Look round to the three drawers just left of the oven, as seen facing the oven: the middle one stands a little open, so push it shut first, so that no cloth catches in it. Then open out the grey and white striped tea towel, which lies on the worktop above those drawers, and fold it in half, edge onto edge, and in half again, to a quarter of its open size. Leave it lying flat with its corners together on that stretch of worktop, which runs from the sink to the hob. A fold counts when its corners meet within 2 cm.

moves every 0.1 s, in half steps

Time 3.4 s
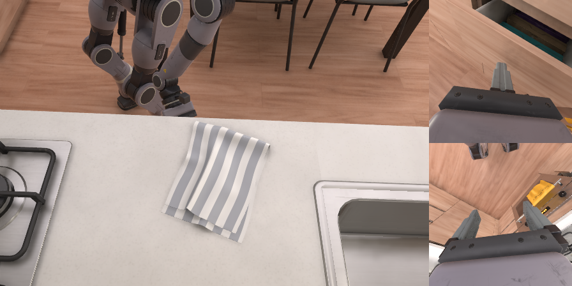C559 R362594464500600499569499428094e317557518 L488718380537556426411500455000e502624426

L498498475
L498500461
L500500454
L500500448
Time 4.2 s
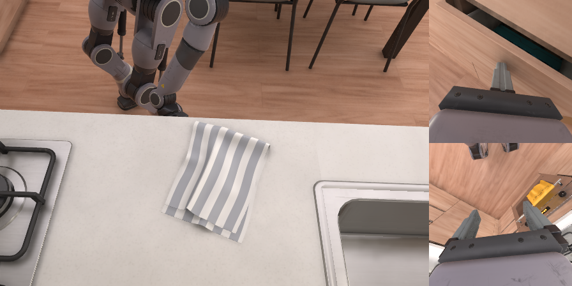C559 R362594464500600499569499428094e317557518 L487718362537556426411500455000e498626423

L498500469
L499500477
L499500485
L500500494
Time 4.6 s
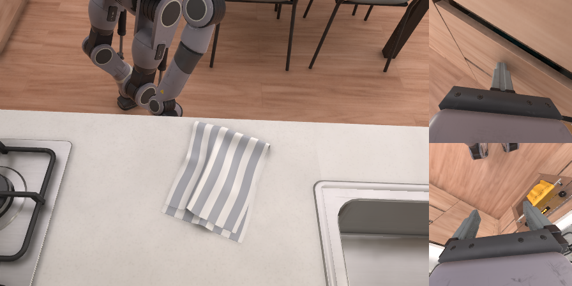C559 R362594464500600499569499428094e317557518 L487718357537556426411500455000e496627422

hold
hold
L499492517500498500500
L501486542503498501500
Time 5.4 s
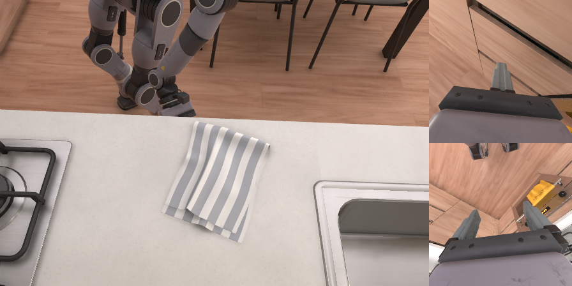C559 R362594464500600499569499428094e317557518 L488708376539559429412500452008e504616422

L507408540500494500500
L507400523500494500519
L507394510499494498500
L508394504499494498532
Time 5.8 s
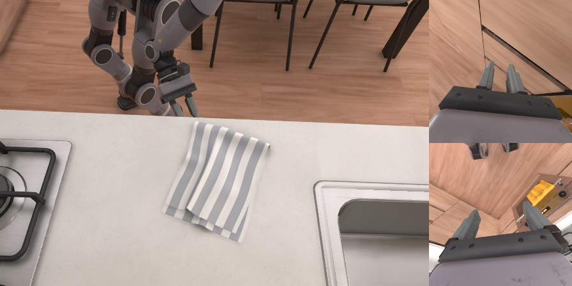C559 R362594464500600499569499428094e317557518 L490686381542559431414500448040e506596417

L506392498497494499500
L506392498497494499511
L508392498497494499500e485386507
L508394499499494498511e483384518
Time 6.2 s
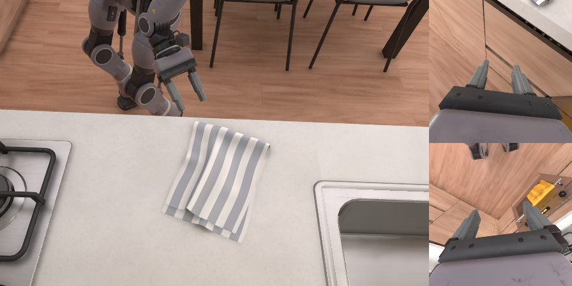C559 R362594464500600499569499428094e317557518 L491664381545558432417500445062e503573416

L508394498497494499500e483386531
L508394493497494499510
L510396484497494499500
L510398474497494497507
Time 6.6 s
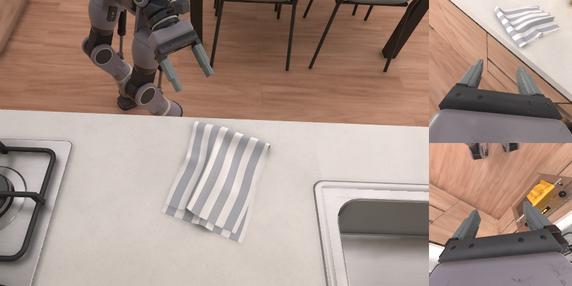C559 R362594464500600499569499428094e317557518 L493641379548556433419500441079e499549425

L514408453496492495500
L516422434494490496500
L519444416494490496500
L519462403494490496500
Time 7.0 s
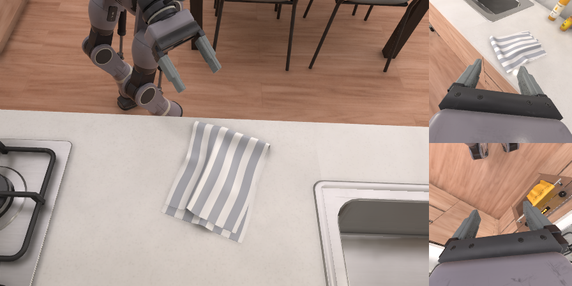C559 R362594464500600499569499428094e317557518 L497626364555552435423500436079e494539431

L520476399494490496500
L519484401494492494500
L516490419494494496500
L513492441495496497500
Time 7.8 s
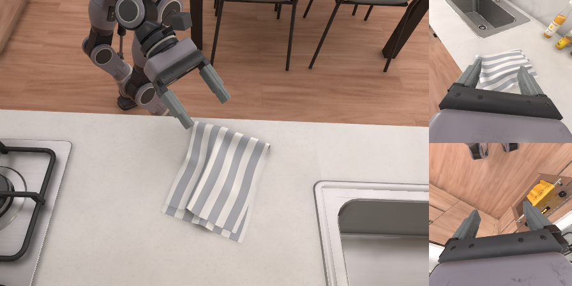C559 R362594464500600499569499428094e317557518 L501623342561547436428500431079e492546422

hold
hold
hold
L507516489503498503500
L516534478507494508497
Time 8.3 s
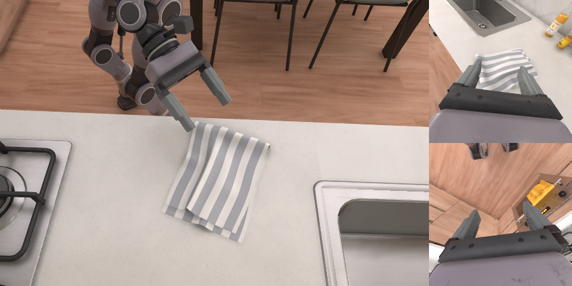C559 R362594464500600499569499428094e317557518 L502625341561549438429500430079e493547421

L529556465513492515500
L533568460516490518500
L531568465516492516500
L523564474512494511500
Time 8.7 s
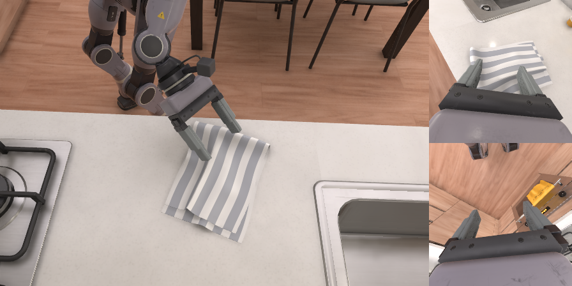C559 R362594464500600499569499428094e317557518 L508639334558562448433500425076e495558416

L512552486506496506500
L504540494
L501528497
L500520500500500500497
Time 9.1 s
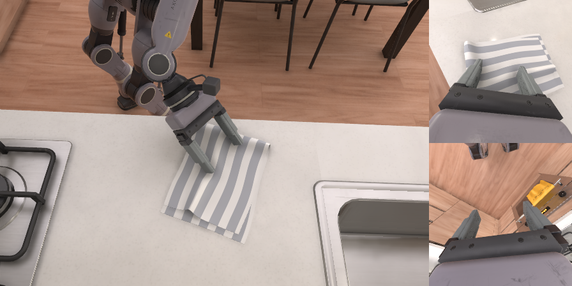C559 R362594464500600499569499428094e317557518 L509645332558564450434500425076e497566413

L501518502501500502509
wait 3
L501518502501500504490
hold
hold
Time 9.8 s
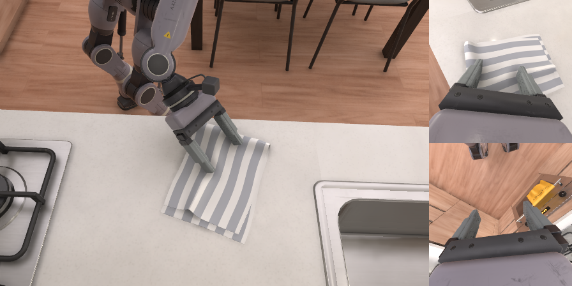C559 R362594464500600499569499428094e317557518 L509645332559563449434500424076e497567413

L494518500501506504500
L487518498503514503505
L478516497503522503509
L473516496501528504500
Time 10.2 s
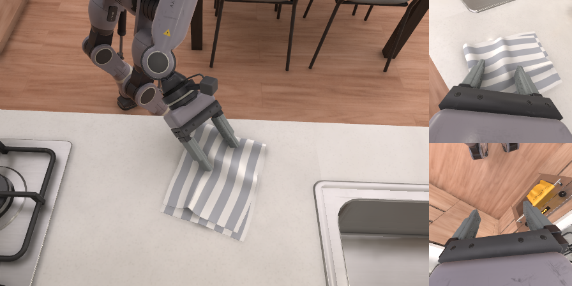C559 R362594464500600499569499428094e317557518 L507645332554563445428501430066e497565414

L472516497501532504500
L470516499503532503500
L470516499503530503500
L470516497503530503500
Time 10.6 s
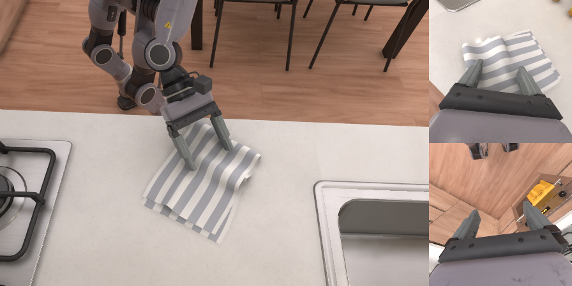C559 R362594464500600499569499428094e317557518 L502645331541563434415500447075e497561416

L470516497505532503500
L470516497505532503500
L470516499503532501500
L470516499503532501500
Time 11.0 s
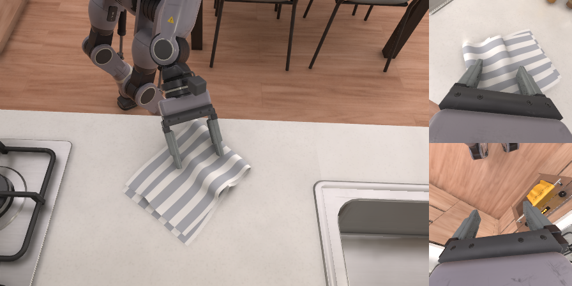C559 R362594464500600499569499428094e317557518 L496645329526563426405500467075e499560418

L470516499504532501500
L470516499504532501500
L471516501504532501500
L471516501504532501500
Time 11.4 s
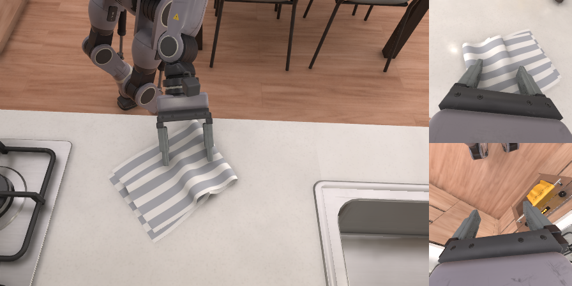C559 R362594464500600499569499428094e317557518 L490645329509563423401500489075e502560420

L470516499504532501500
L470516499504532499500
L471516501504532499500
L471516501504532499500
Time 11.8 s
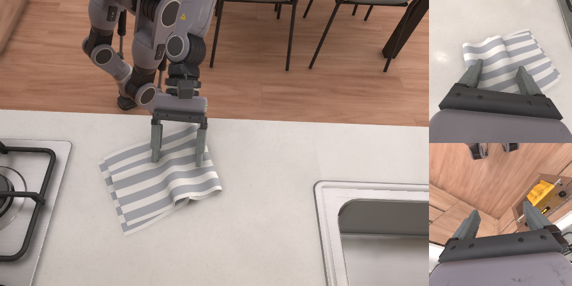C559 R362594464500600499569499428094e317557518 L485645328492563423401500511075e505563421

L471516501504532499500
L471516501504532499500
L471516501504532499500
L473516500504530499500
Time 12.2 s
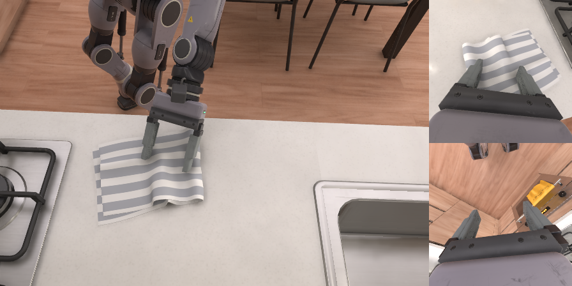C559 R362594464500600499569499428094e317557518 L479645327475563427405500533075e508567422

L475516502504526499500
L482514502504520499500
L490506501
L492494502501504497497
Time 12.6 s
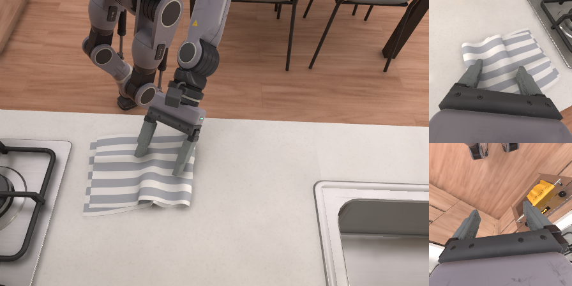C559 R362594464500600499569499428094e317557518 L476645327465564431411500545075e508569422

L490472503499498498500
L482450502498492501490
L465448503494482502492
L446456503492474502485
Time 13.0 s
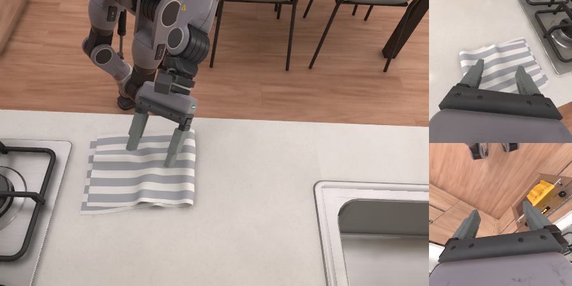C559 R362594464500600499569499428094e317557518 L471637327470562428408500539065e505561423

L437462506490468503500
L435464506490468503488
L435466508490468503500
L437468508490470503483e439468482
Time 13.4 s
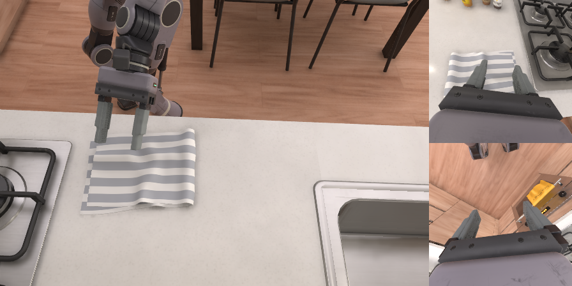C559 R362594464500600499569499428094e317557518 L458629328487557419401501516053e492549419

L447474506492474502500e451480484
L463482503494482502500e463488489
L482490502496490501500
hold
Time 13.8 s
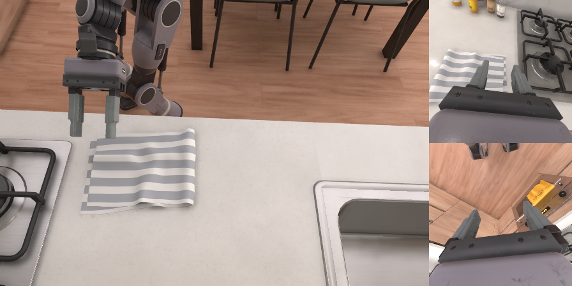C559 R362594464500600499569499428094e317557518 L450625330499553415400500502050e483546417

hold
hold
hold
L497514490500498500497
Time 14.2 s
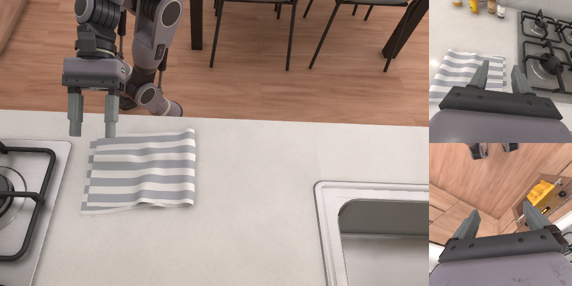C559 R362594464500600499569499428094e317557518 L450625329499553415400500502050e483546417

L493530477501494502491
L488548464501492502500
L487558460501490504489
L490558470499490504500
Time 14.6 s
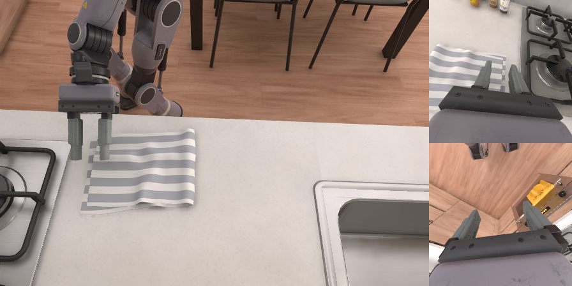C559 R362594464500600499569499428094e317557518 L448636322503553415400498495039e479554409

L494550481499494503500
L497540490
L499532496
L500524500500500500500
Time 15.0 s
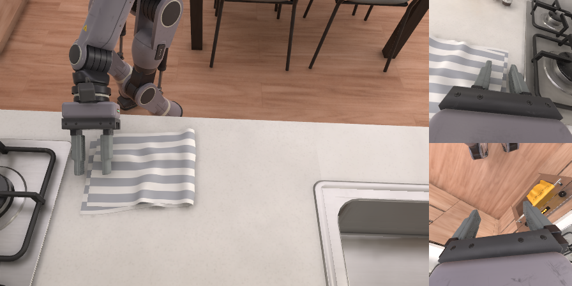C559 R362594464500600499569499428094e317557518 L447644320504553415400498493039e477562405

L501518502
L498508501
hold
L500506500
hold
L500506500503500501493
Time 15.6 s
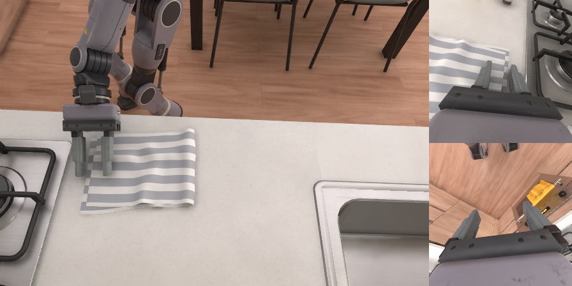C559 R362594464500600499569499428094e317557518 L447645320505552415400498493039e476563404

L503506501
L503506501502500499486
L504506501
L504506501501500502480
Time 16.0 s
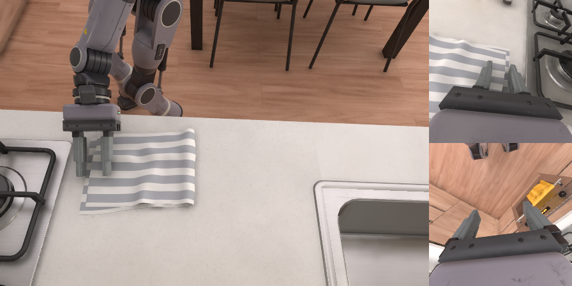C559 R362594464500600499569499428094e317557518 L447645320505552415400498493025e476563404

L504506501
L506506500502500499490
L506506500502500499490
L507506502502500499494
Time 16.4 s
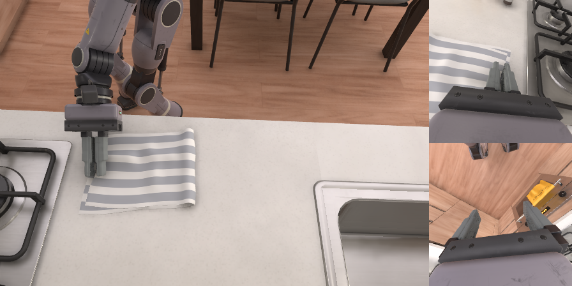C559 R362594464500600499569499428094e317557518 L448645320504552415400497493011e477564404

L507508502502500499495
hold
L506512500
hold
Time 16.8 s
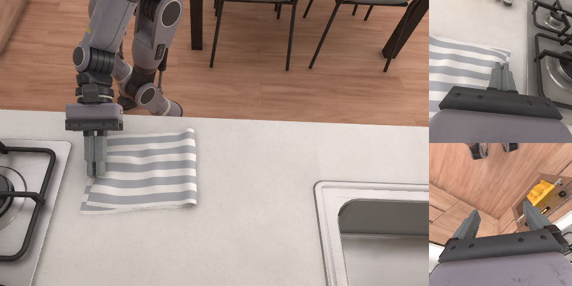C559 R362594464500600499569499428094e317557518 L448644320504552415400498493005e478563405

L504512501503500501490
hold
hold
hold
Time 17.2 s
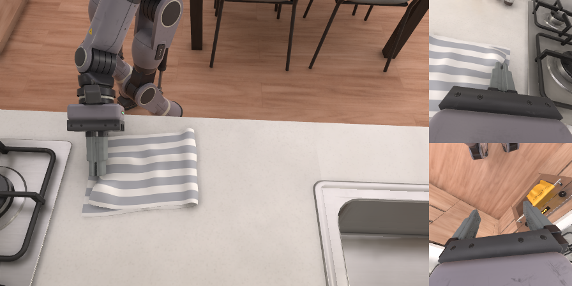C559 R362594464500600499569499428094e317557518 L449645320504552415400497493003e478564405

hold
hold
hold
L509496501504500499500
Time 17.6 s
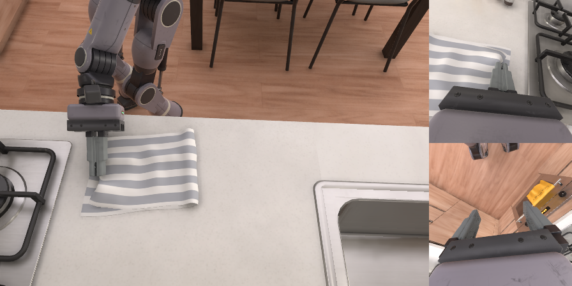C559 R362594464500600499569499428094e317557518 L449645320504552415400497493002e478564405

L517482501503500497500
L527462500501498497500
L539448502499498496500
L551440502499498496500
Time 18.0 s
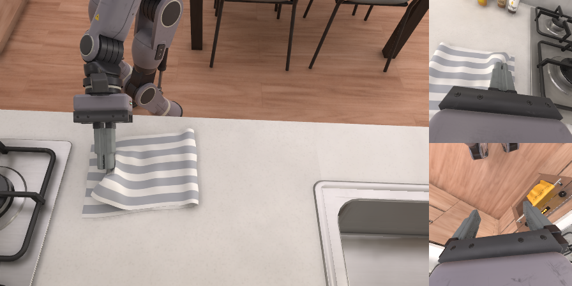C559 R362594464500600499569499428094e317557518 L456636321506553415400500493002e481558408

L564440502501496497500
L570442503
L575446503500496500500
L583462503500494500500
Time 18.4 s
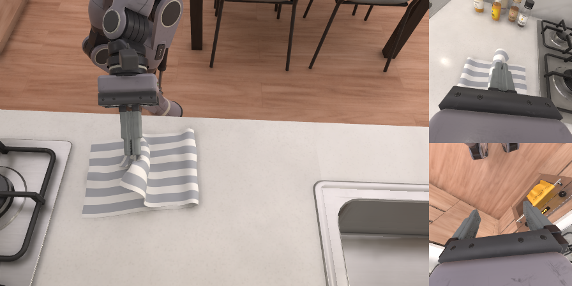C559 R362594464500600499569499428094e317557518 L471624321508553416400500490002e487548416

L589478503500494500500
L594496503499494498500
L594512503
L591526502500494500500
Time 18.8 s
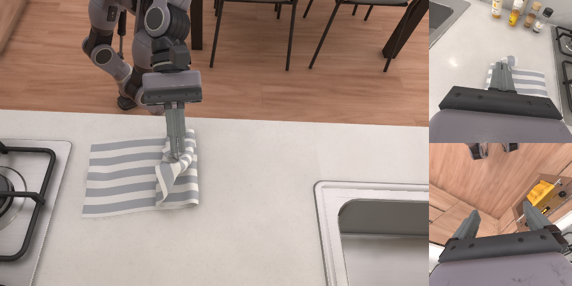C559 R362594464500600499569499428094e317557518 L490625322511553416401500487002e495548422

L587536503500494500500
L583544505
L581550503500496500500
L579550504500494500500
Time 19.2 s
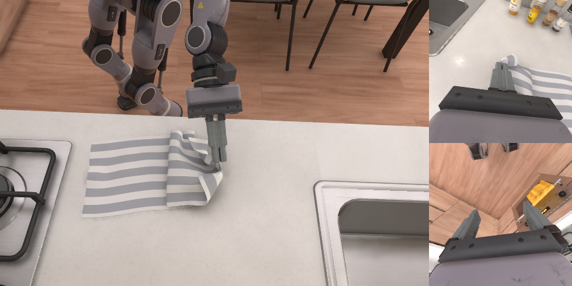C559 R362594464500600499569499428094e317557518 L508634323514553416401500484002e504558424

L577546503500494500500
L575534503
L571524504500496500500
L566514504
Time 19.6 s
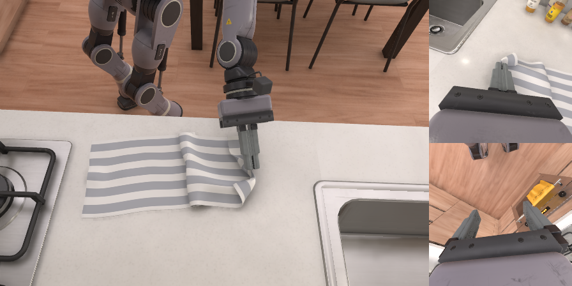C559 R362594464500600499569499428094e317557518 L523641323516553417402499481002e511567426

L564508502499496498500
L564502502499494498500
L560502504
L549502503
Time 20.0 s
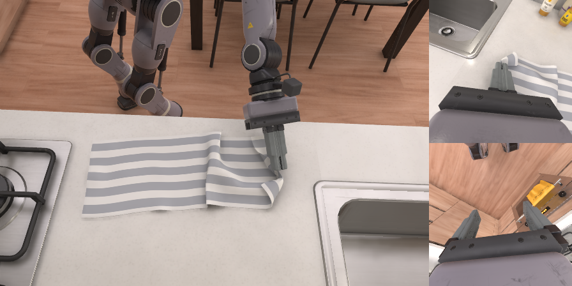C559 R362594464500600499569499428094e317557518 L536642324518553417402500479002e514572428

L539504502500498500500
L535502503
L532502502500498500510
L522500503500500500507
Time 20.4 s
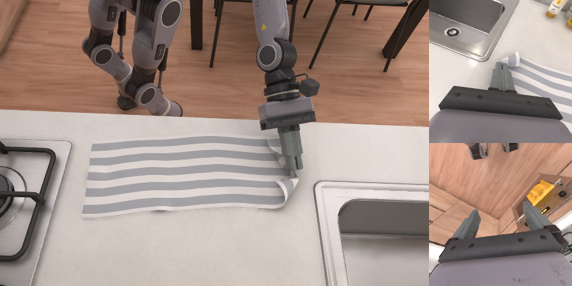C559 R362594464500600499569499428094e317557518 L543642324519553417402500478002e516576429

L511500501500500500513
L507498502
L504498501500500500510
L504498501
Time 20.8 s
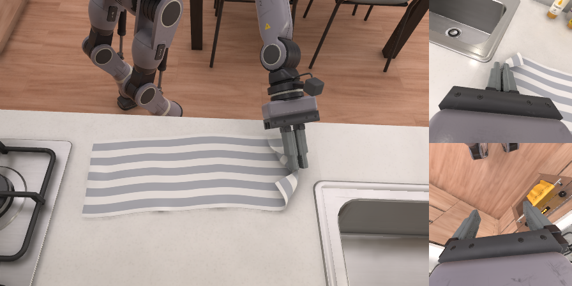C559 R362594464500600499569499428094e317557518 L544642324519553417402500478009e517577430

L506498504
L508492518
L511482534
L509456548
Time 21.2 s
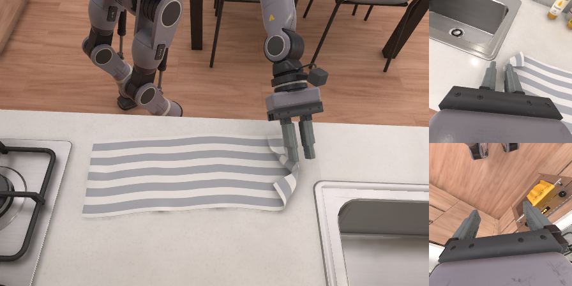C559 R362594464500600499569499428094e317557518 L546639330519553417402500478022e519575434

L497432549500500500514
L476416542497504499500
L459418528493508498500
L469448514
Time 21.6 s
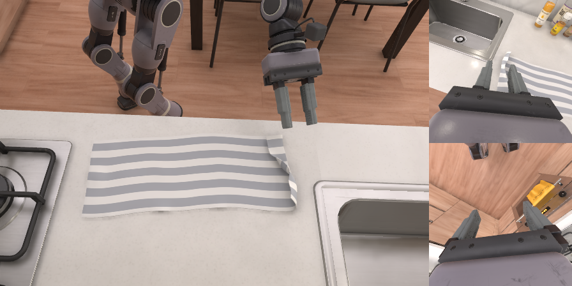C559 R362594464500600499569499428094e317557518 L541623338517550415402500481036e519560444

hold
hold
hold
hold
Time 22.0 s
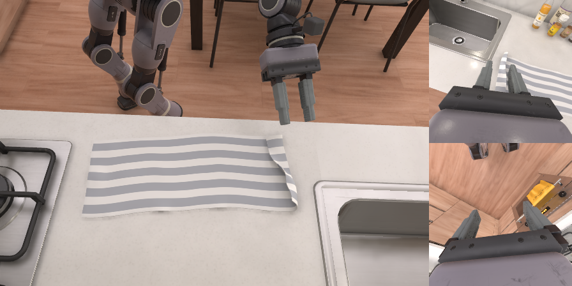C559 R362594464500600499569499428094e317557518 L540622338517550415402500481036e519558445

hold
hold
hold
hold
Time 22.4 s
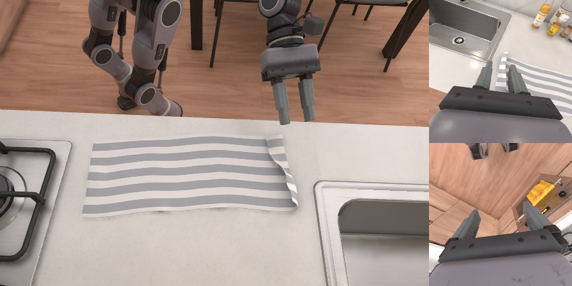C559 R362594464500600499569499428094e317557518 L540622338516550415402500481036e519558445

hold
hold
L493510485500498500494
L483522468502496499483
L472536446504494499500
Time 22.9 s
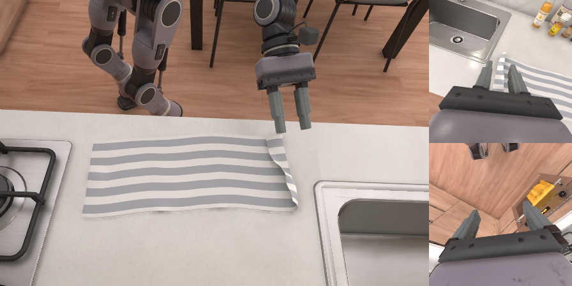C559 R362594464500600499569499428094e317557518 L538625333518551416402501479036e517559441

L466544433504494499473
L463548430502492499500
L464550434502492499500
L475552447502494499500
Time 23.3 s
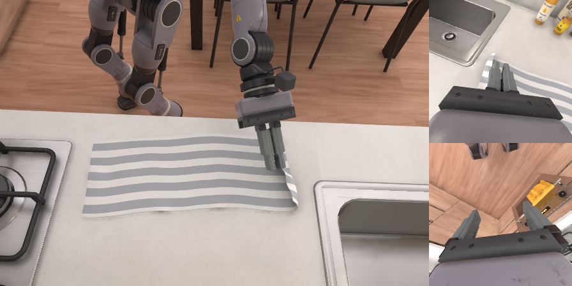C559 R362594464500600499569499428094e317557518 L531636319523553418403502474008e507564423

L487550466502496499500
L497542484
L503534497500498500503
L504526501500500500503
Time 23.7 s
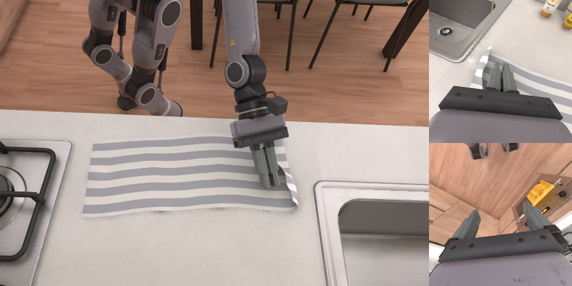C559 R362594464500600499569499428094e317557518 L531644316524553419404502472008e504572417

L504520501500500500503
L502510499500500500503
L501508502500500500497
hold
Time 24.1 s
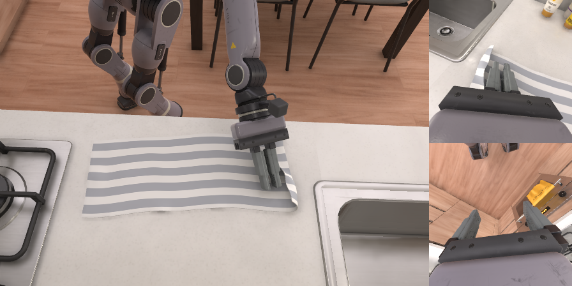C559 R362594464500600499569499428094e317557518 L531645316525552418404502472007e505574417

hold
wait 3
L503508503503500501509
L509508503503500501526
L514508506
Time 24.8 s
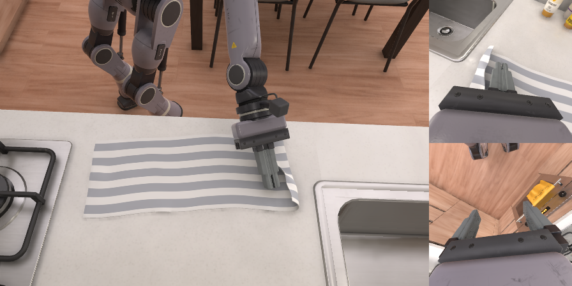C559 R362594464500600499569499428094e317557518 L532645316524552418404502472003e506574418

L517508507502500499540
L519508506502500499540
L519506506503500501540
L519506506503500501540
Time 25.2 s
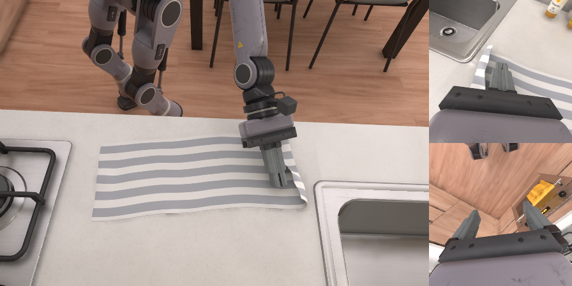C559 R362594464500600499569499428094e317557518 L535645317524552418404502472002e507575419

L521506506502500499540
L519506506502500499540
L517506507502500499540
L514506506502500499540
